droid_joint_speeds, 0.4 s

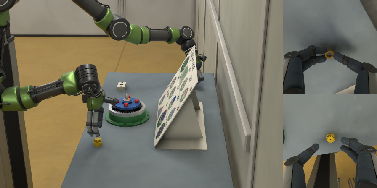R joints -9 -20 128 39 -97 110, 327 -109 70, 0 0 -100, -3 -100 0, 53, tips 0 -36 145, 12 35 146, -12 34 147. L joints 32 39 43 40 -76 95, 638 494 15, 0 0 -100, 71 -70 0, 14, tips 0 16 129, 12 -15 131, -12 -15 131. Torso joints 668. Base. Camera 748 -1570 852, -16 91 -39, 99 16 -2

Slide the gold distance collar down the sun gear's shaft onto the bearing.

[0.00, 0.00, 0.00, 0.00, 0.00, 0.00, 0.58, 0.000, 0.000, 0.000, 0.000, 0.000, 0.000, 0.000, 0.000, 0.000, 0.00, -0.04, 0.12, -0.01, -0.06, 0.05, 1.00, 0.000, 0.000, 0.000, 0.000, 0.000, 0.000, 0.000, 0.000, 0.000, 0.000, 0.000, 0.000, 0.000]
